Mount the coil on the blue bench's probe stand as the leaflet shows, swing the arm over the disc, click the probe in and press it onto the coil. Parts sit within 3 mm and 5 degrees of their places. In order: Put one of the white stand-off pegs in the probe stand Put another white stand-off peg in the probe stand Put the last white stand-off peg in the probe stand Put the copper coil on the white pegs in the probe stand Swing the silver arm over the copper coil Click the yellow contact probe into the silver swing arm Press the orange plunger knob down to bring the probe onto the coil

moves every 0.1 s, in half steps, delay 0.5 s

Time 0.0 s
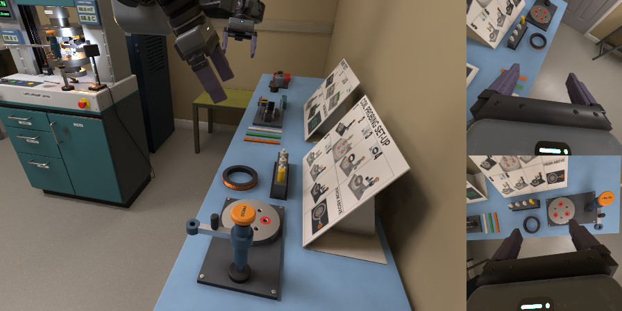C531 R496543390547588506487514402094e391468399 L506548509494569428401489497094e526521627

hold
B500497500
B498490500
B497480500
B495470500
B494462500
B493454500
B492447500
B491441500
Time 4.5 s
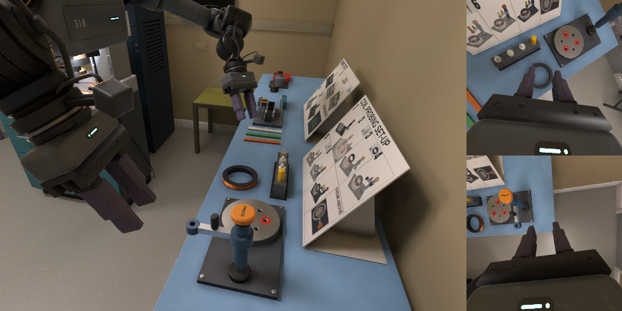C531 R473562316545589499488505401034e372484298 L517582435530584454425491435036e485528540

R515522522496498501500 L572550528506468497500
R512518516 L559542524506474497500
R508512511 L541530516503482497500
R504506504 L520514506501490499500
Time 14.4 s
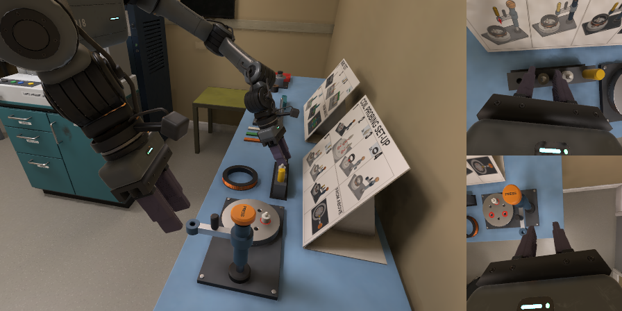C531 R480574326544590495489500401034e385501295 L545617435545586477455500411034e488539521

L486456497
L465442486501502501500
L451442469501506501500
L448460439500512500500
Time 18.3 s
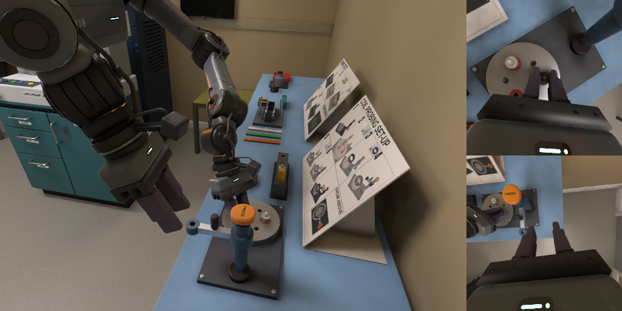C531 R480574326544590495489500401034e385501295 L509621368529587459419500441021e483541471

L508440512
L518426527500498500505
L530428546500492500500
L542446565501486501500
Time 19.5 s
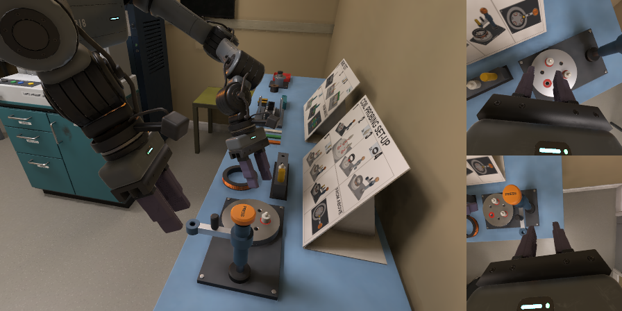C531 R480574326544590496489501401034e385501295 L523602390536587466431500428040e491537492

L544516572500484500500
L529530544
L512532521
L504518507
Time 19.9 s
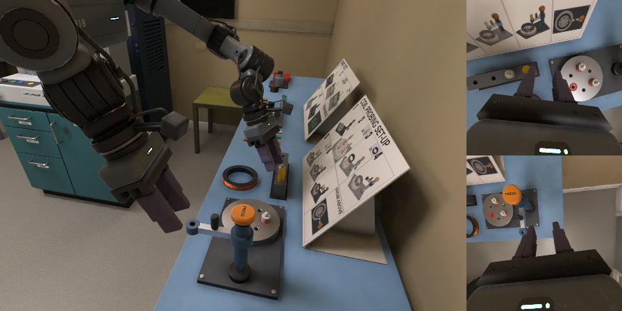C531 R480574326544590496489501401034e385501295 L535602410542587474447500415037e492537504

hold
hold
hold
L499518499
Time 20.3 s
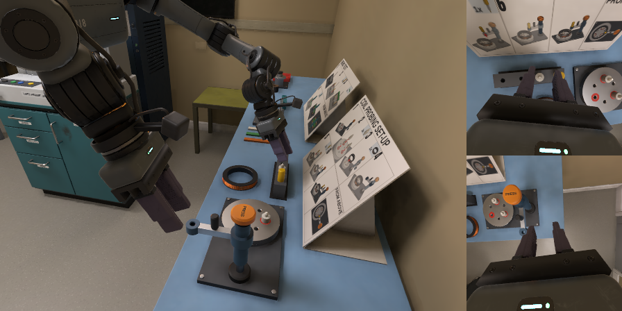C531 R480574326544590495489501401034e385502295 L543607423544587478455500411037e491537512

L499538499
L496542498
L499534499
L501520501
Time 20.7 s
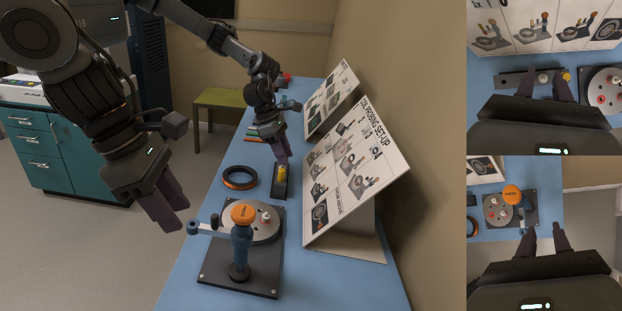C531 R480574326544590495489500401034e385502295 L543608424544587477455500411037e491537512

L501506501
hold
L500500500500500500472
hold
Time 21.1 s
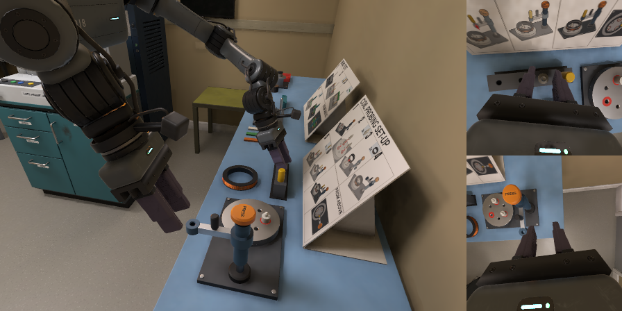C531 R480574326544590495489500401034e385502295 L543616423544587478455500411037e489540511

hold
hold
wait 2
L499496499
L492474500
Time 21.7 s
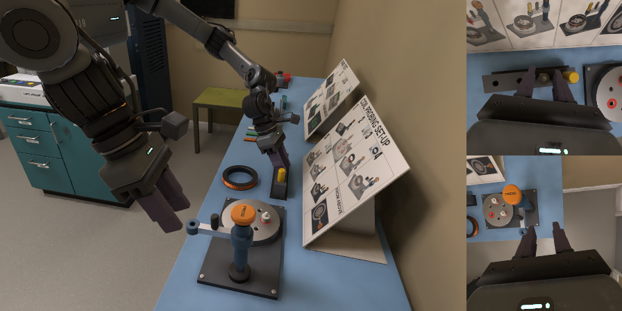C531 R480574326544590495489500401034e385502295 L543617423544587477455500411037e489540511

L483450497
L457440481501506501500
L439444459501514501500
L435468432500524500500
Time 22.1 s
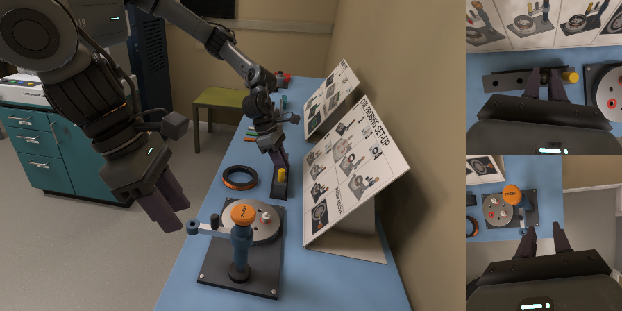C531 R480574326544590495489500401034e385502295 L543617423544587478455500411021e489540511

L438494412500530500500
L440506402500534500500e497510436
L441510401500534500500
L443522405500530500500
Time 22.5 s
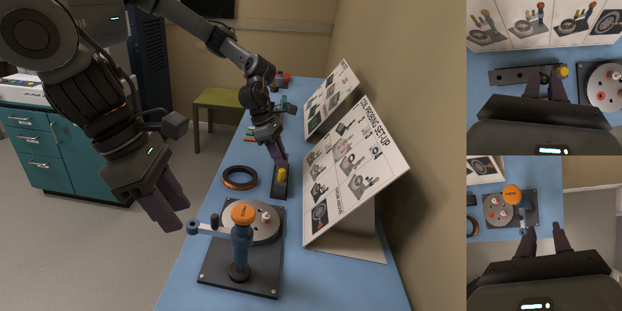C531 R480574326544590496489501401034e385502295 L536606420543587476452500412021e490538511

L447532415500524500500
L462544443499514501500
L478550471
L492534491
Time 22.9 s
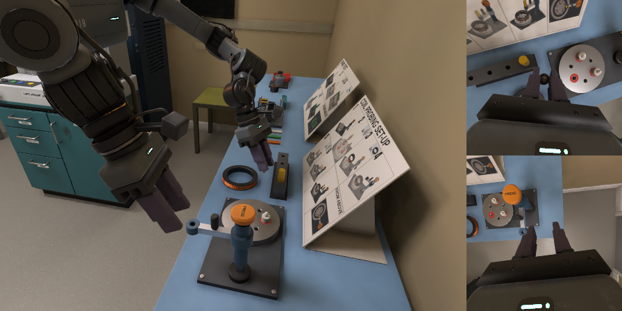C531 R480574326544590495489500401034e385502295 L523605401537587467433500426021e490540498

L497514500
L501502501
hold
hold
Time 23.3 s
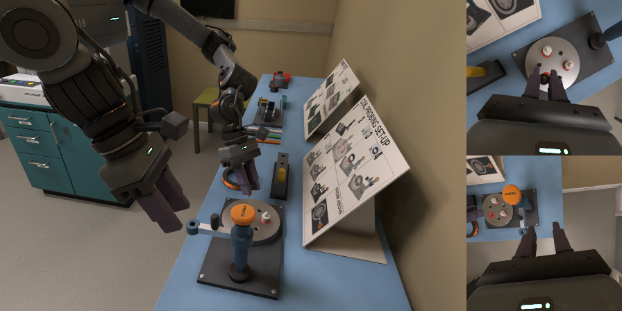C531 R480574326544590495489500401034e385502295 L513613385531587462423500436021e487542487

L500512500
L501524501
L500528500
L500522500
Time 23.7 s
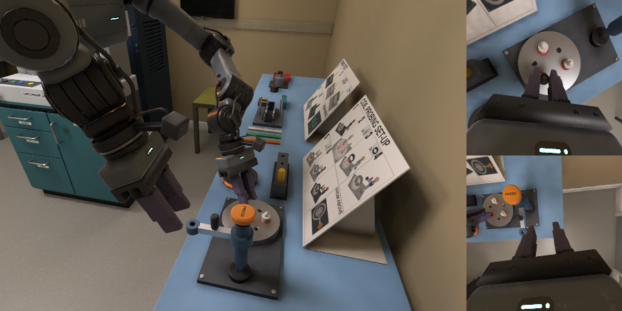C531 R480574326544590495489500401034e385502295 L512616385531587462423500436021e487543487

L500514500
L500504500
hold
hold
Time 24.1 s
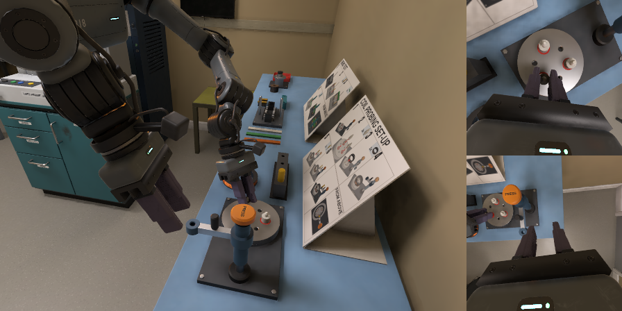C531 R480574326544590495489500401034e385502295 L513620385531587462423499436021e486544487

L500502500501500499514
hold
hold
hold
hold
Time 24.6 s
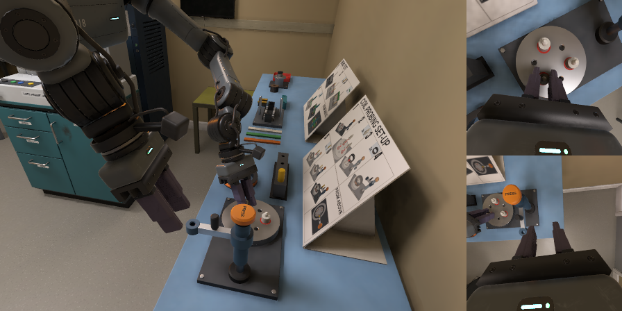C531 R480574326544590495489500401034e385502295 L513621385531587462423500436021e486544486

hold
L499488501
L499464501
L502450517500500500506
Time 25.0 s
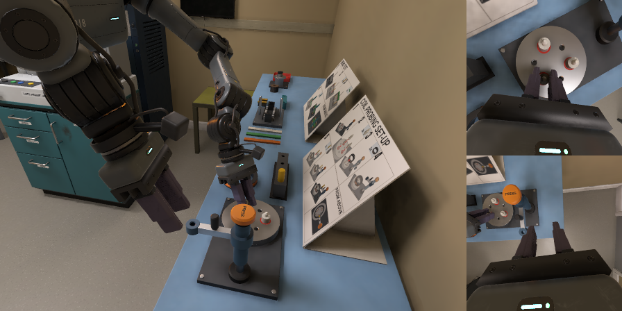C531 R480574326544590495489500401034e385502295 L513622385532587462423500436030e486544486

L506448547500498500500
L510458574501494501500
L511476589501490501500
L511492595501486501500
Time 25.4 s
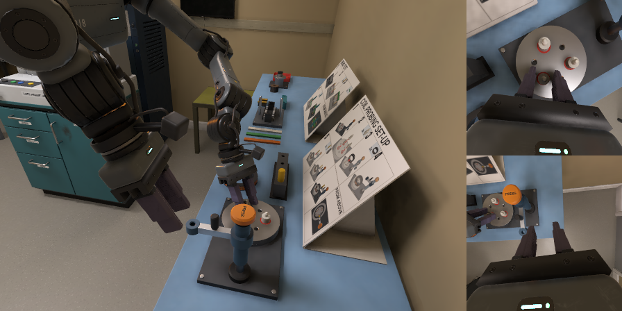C531 R480574326544590495489500401034e385502295 L512620385531587462423500436035e487543487

L511500598501486501500
L511502598501486501500
L511504598501484501500
L511508595501486501500
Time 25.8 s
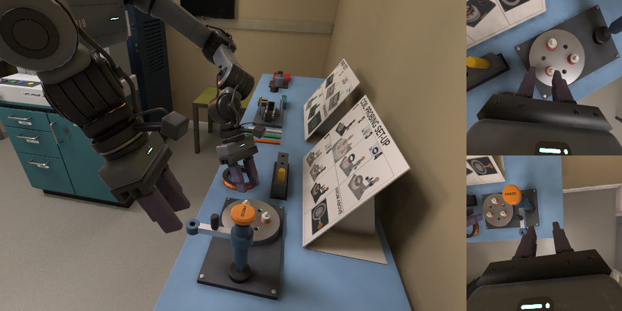C531 R480574326544590496489501401034e385502295 L514609397532587464425500434038e489541501

L509516594501490501500
L508530575501494501500
L503542544
L502536517
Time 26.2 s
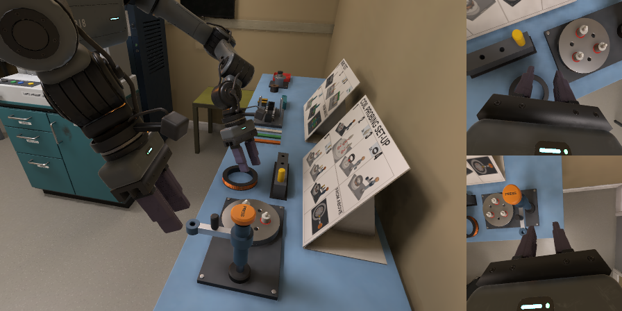C531 R480574326544590496489501401034e385501295 L516609418535588468433500426041e487540519

L501520504
hold
hold
hold
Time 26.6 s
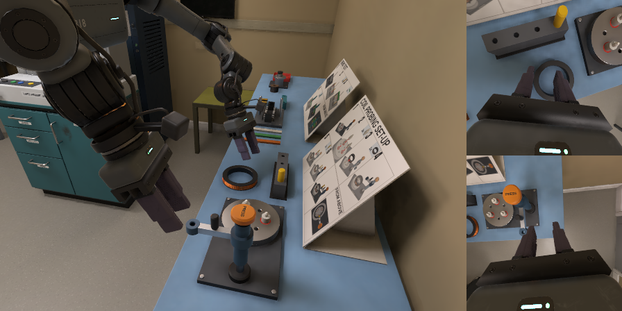C531 R480574326544590496489501401034e385502295 L518615437537588471438500422041e483540532

L500524500
L499548501
L497552503500498500500
L499546501
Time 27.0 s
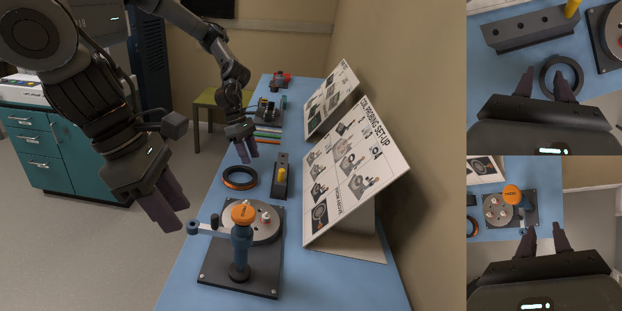C531 R480574326544590495489500401034e385502295 L518618437537588471438500422041e482540533

L503526500499500499500
L500508500
hold
L500500500500500500466
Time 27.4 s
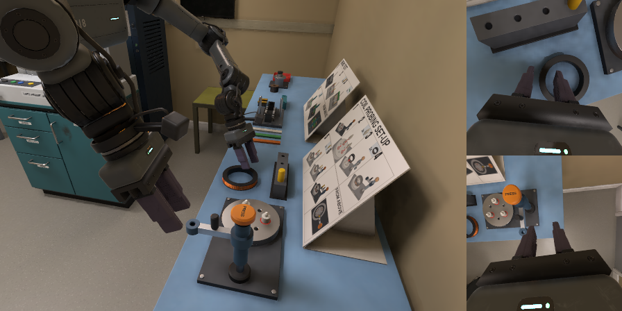C531 R480574326544590495489500401034e385502295 L517626438537589471438500421041e481543532

L500500500
hold
hold
hold
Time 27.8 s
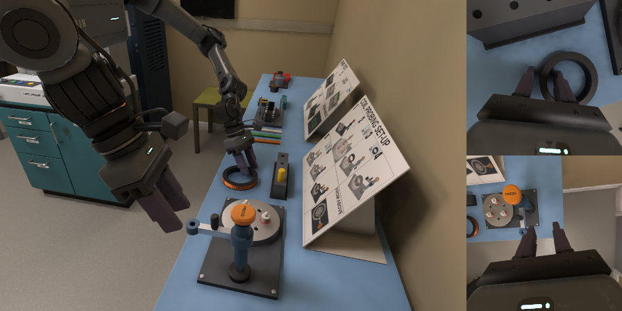C531 R480574326544590495489500401034e385502295 L518629438537588471438500421041e480544532

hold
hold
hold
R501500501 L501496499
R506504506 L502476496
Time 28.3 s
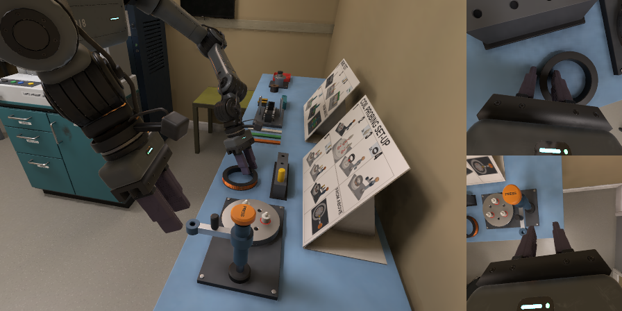C531 R480574326544590495489500401034e385502295 L518629438537588471438500421018e480544532

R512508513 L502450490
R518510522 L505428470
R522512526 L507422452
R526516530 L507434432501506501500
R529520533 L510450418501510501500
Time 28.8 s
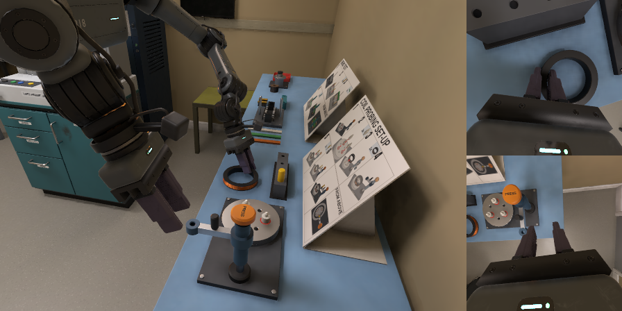C531 R480574326544590495489500401034e386502295 L517629438537588472438501421017e480544531

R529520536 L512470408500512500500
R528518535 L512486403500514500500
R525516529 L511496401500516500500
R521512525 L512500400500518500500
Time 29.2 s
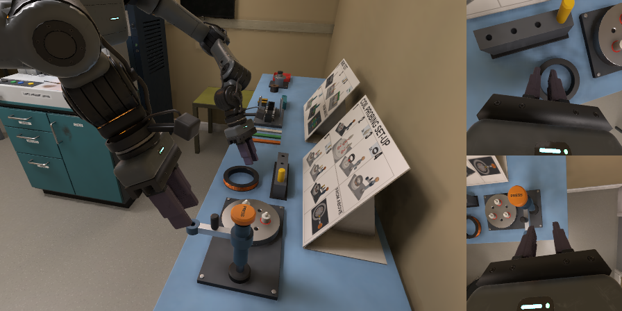C531 R485577331544590495489501401034e393510296 L518613430537588471438500422015e485541524

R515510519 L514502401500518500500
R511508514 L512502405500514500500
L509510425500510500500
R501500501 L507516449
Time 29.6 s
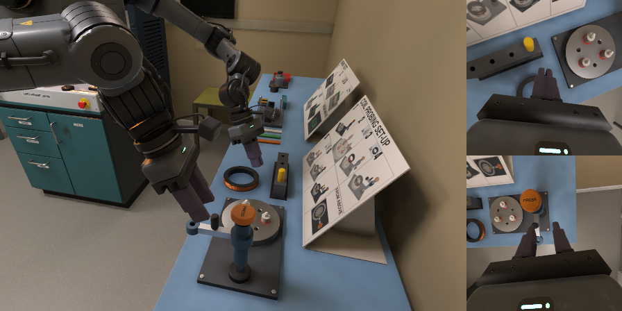C531 R491581339544590496489501401034e403519299 L521608409534588467430500429003e490540505

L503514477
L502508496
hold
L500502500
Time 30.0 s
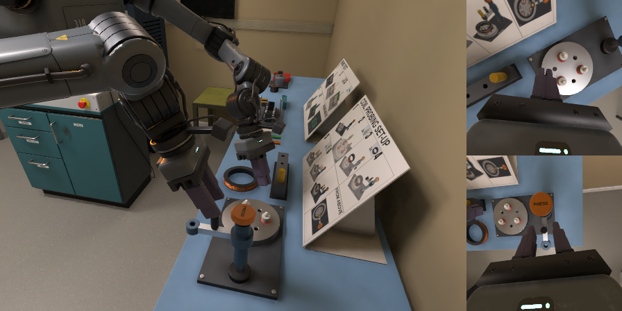C531 R494583343544590495489500401034e406522301 L524609388529589464422500437003e490537486

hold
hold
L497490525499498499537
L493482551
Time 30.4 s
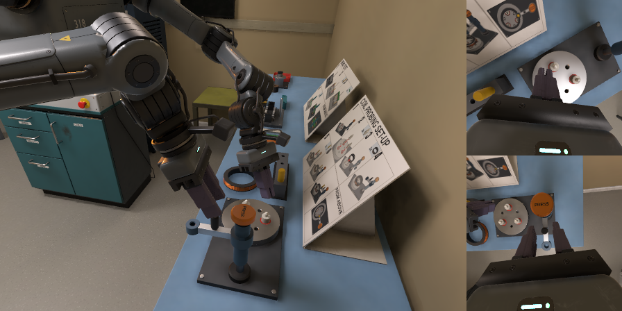C531 R494583343544590495489500401034e406522301 L525611384529589464421500438003e490537482

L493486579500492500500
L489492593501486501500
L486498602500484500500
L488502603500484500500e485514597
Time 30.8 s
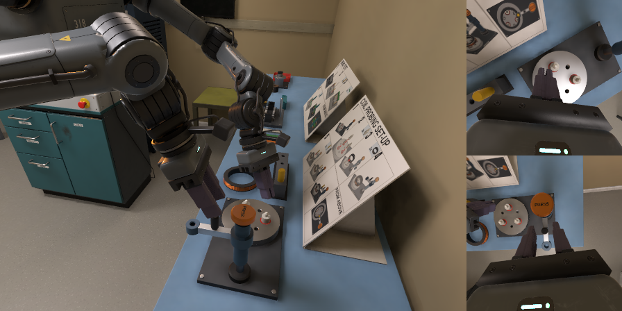C531 R494583343544590495489500401034e406522301 L525611384529588463421500438003e490537485

L489502604500484500500
L488504603500484500500
L488514600501486501500
L488526592501490501500
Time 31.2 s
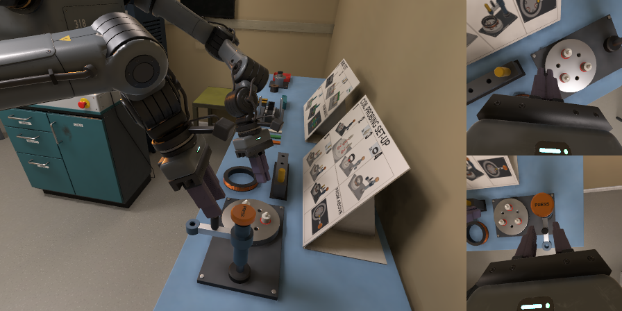C531 R494583343544590495489501401034e406522301 L522608405533588466428500431027e490539504

R500500500 L492542561
L496548531500498500500
L498532510
L500512503
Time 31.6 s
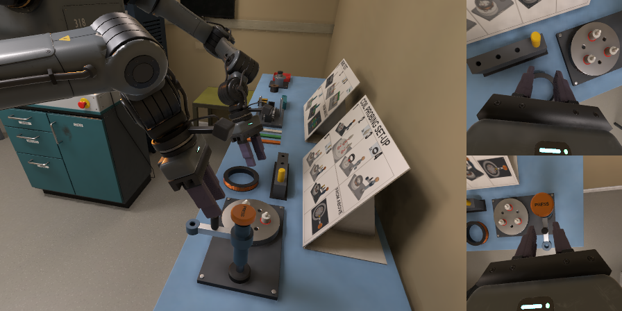C531 R494583343544590496489501401034e406522301 L520609425536588469435500424040e486540524

hold
hold
hold
L501524499
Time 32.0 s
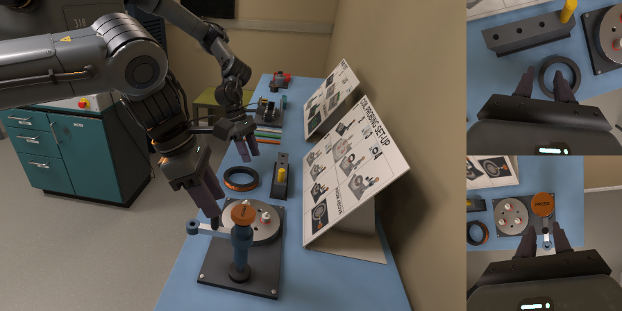C531 R494583343544590495489500401034e406522301 L518617436537588471438500422040e481541532

L504546499
L501552499
L501544499
L500526500
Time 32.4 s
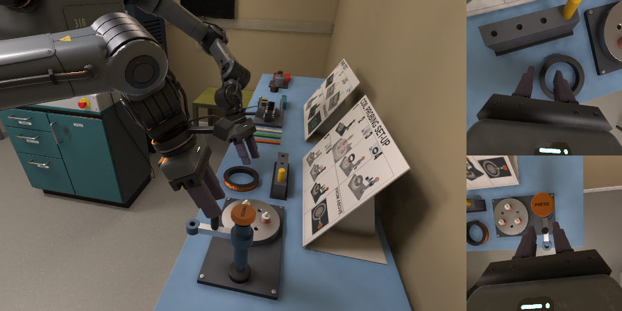C531 R494583343544590495489500401034e406522301 L518618437537588471438500422040e481541532

hold
hold
L501500501500500500460
hold
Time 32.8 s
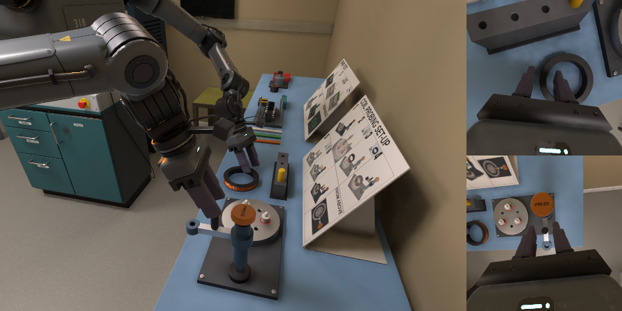C531 R494583343544590495489500401034e406522301 L519629436537588471438500422040e480544530

L500500500
hold
hold
hold
L500496500
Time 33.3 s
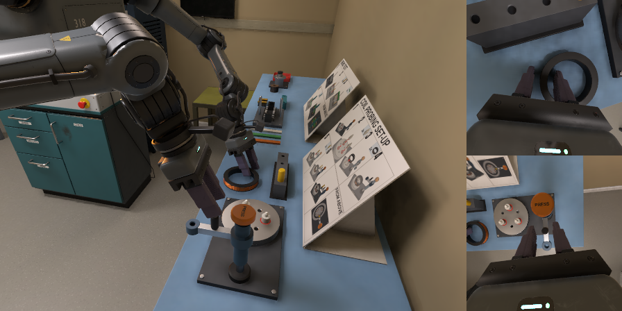C531 R494583343544590495489500401034e406522301 L519629436537588471438500422040e480545530

L500482500
L501464499
L503456500
L500458500
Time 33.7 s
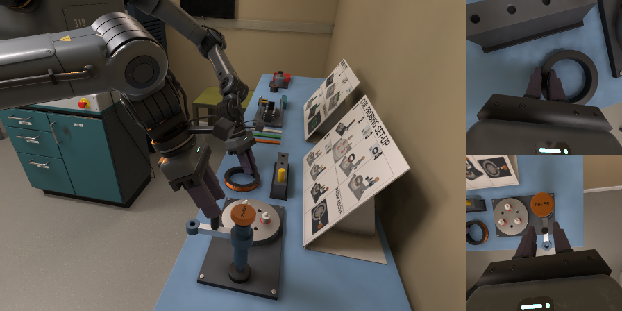C531 R494583343544590495489500401034e406522301 L519629436537588471438500422017e480545530

L499474499
L500492497
hold
L500500500497500500500
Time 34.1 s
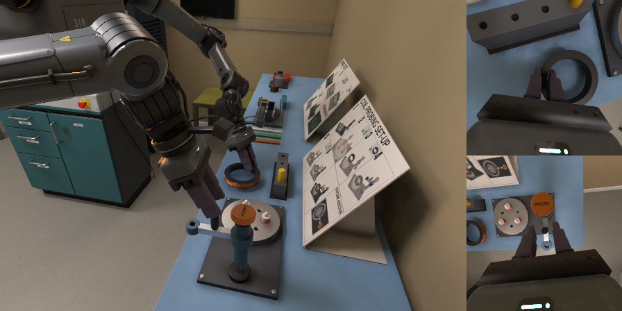C531 R494583343544590495489501401034e406522301 L519622437537588471438501422016e481543531

hold
L500498500499500501500
L500498500
hold
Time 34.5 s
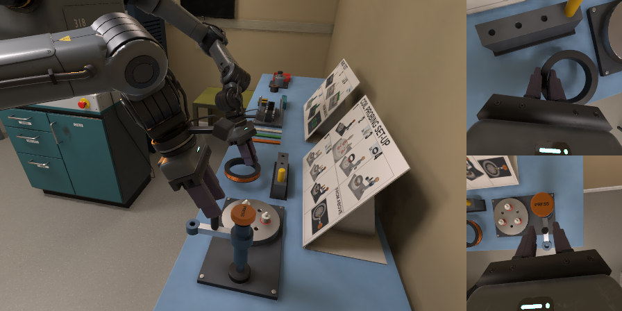C531 R494583343544590495489500401034e406522301 L519620436537588471438501422016e481542531

L500494497
L500476486
L504454469
L508442445499504501500
